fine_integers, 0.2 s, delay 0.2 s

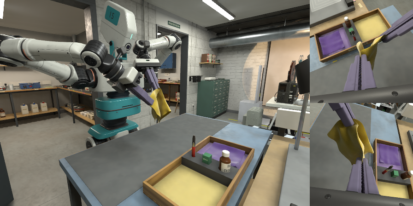R 473 -131 251, 10 75 -65, 99 -1 13, 2. L 424 -37 287, 61 -15 -78, -27 -96 -2, 3. Base. Camera 892 -532 364, -68 70 -20, 72 70 -1
47314,-13149,25060,-17091,-17927,-9183,229,42396,-3733,28718,28728,-4004,10139,252,0,0,0

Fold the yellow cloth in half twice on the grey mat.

46495,-14417,29998,-18027,-18119,-7103,363,42575,-4088,30904,28722,-3996,10147,370,-5,-3,0
